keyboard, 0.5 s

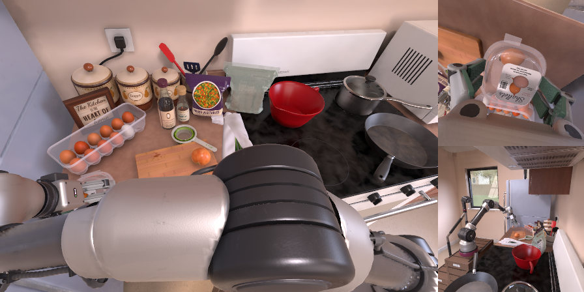R -284 510 248, 10 87 48, -94 23 -23, 98. Camera 584, 6 76 65, 100 -7 0

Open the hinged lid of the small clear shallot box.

> d8 r4 s13 i16 q12 l1 x9
